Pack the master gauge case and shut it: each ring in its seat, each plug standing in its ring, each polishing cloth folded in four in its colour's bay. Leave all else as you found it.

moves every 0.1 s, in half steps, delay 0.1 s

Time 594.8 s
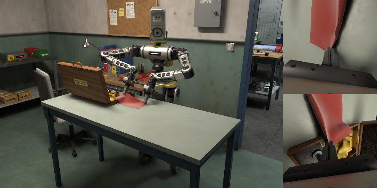C517 R467656752464585462449448431002e424586800 L509665718466585460552552567002e588601706

R505504507
L502502501
hold
hold
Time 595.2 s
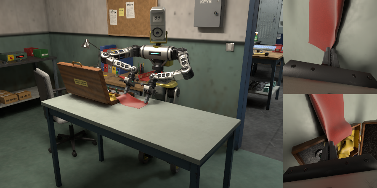C517 R467656753464585461449448432002e424586800 L510665719467585459553553567002e588601706

hold
R500500500499500502515 L500500500500500500514
R500500500499500502510 L500500500500500500510
hold
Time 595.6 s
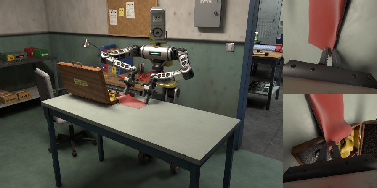C517 R467656753464585461450447432012e424587800 L510665719467585459553553567012e588601706

hold
R502498501500500500506 L500498500500500500506
R505486504 L500494503
R508474509 L503492505
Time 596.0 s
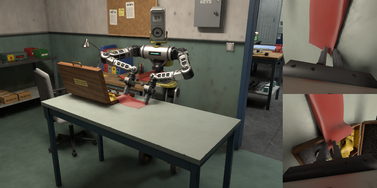C517 R468655753464585461450447432018e424586799 L510665720467585459553553567018e588601706

R511462515501502498500 L503484505
R508458515500506494500e496474505 L506482505
R502462513499514486500 L506480508
R496470510498522477505 L505478510500500500505
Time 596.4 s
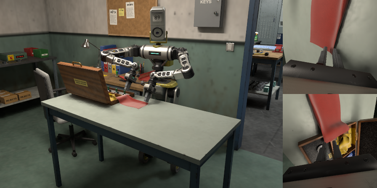C517 R470647756466586463443450435018e423581801 L511661721467585459553553567018e588599706

R492480506498524475500 L506478508
R490484505498526475505 L509480508500500500505
R489486504498526475500 L510480506506500500500
R487488502498524475505 L512480505508502499505
